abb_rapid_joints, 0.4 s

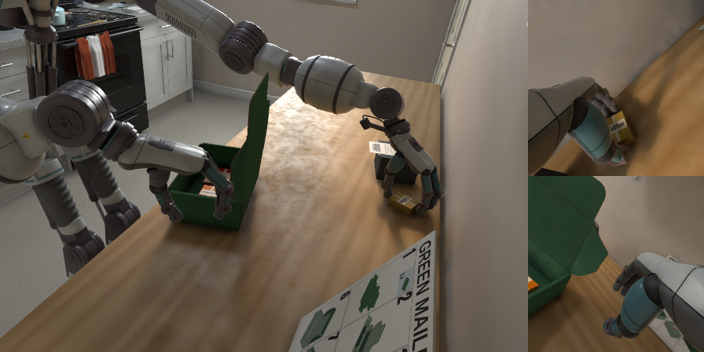R joints 23 49 -7 119 52 -60 3, 642 -310 1004, 24 11 -97, 88 41 26, 59, tips 21 18 153, 30 98 155, 6 98 155. L joints 76 8 -35 28 54 -47 -21, 1006 119 878, 3 -13 -99, -92 39 -8, 75, tips 21 -12 153, 30 -107 155, 6 -107 155. Torso joints 537. Base. Camera 933 -781 1416, -29 80 -52, 92 38 7
T_ROB_R: MoveAbsJ [22.9,49.4,-7.1,119.1,52.2,-59.7,3.4], vmax, fine, tool0;
T_ROB_R: g_MoveTo 59.1;
T_ROB_R: Set_thumb [21.0,18.1,153.3];
T_ROB_R: Set_index [29.9,97.8,154.6];
T_ROB_R: Set_middle [6.1,97.6,154.5];
T_ROB_L: MoveAbsJ [76.2,7.7,-34.9,27.6,53.9,-47.1,-21.3], vmax, fine, tool0;
T_ROB_L: g_MoveTo 74.6;
T_ROB_L: Set_thumb [21.2,-11.6,153.0];
T_ROB_L: Set_index [29.8,-106.6,154.7];
T_ROB_L: Set_middle [5.7,-106.5,154.8];
Set_torso [537.3];
Set_base [0.0,0.0,0.0];

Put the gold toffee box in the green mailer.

T_ROB_R: g_MoveTo 59.3;
T_ROB_R: Set_thumb [21.0,17.5,153.3];
T_ROB_R: Set_index [29.9,98.0,154.6];
T_ROB_R: Set_middle [6.1,97.5,154.5];
T_ROB_L: g_MoveTo 60.3;
T_ROB_L: Set_thumb [21.2,-18.4,153.0];
T_ROB_L: Set_index [29.8,-98.1,154.7];
T_ROB_L: Set_middle [5.8,-98.3,154.8];
